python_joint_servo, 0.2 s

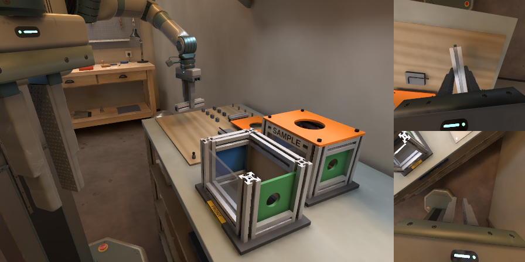R joints 75 57 -69 129 -91 102 -109, 466 -279 273, 0 0 -100, 0 -100 0, 20. L joints 62 97 -93 129 -109 64 -87, 312 520 109, 0 0 -100, -84 55 0, 29. Torso joints 864. Base. Camera 671 -416 422, -30 86 -41, 95 32 -3
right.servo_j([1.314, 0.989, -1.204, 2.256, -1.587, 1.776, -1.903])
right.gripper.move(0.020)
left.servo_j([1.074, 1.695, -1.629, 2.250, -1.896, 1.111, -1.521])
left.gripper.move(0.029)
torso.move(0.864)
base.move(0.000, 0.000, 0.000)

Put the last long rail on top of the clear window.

right.servo_j([1.314, 0.990, -1.204, 2.257, -1.587, 1.775, -1.903])
left.servo_j([1.114, 1.582, -1.554, 2.330, -1.883, 1.255, -1.196])
left.gripper.move(0.018)
